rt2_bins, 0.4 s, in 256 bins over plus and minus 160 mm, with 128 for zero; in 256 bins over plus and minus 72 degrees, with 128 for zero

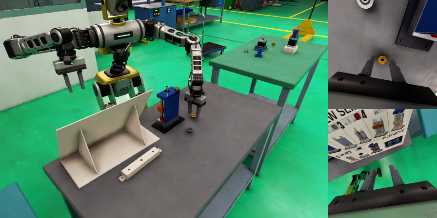R 377 -367 293, 14 0 -99, 0 -100 0, 40. L 535 182 29, -1 0 -100, -98 -20 1, 42. Base. Camera 1233 -534 703, -68 49 -55, 59 81 0

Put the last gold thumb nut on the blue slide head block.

0 128 128 128 128 128 128 163 128 128 118 128 127 128 158 128 128 128
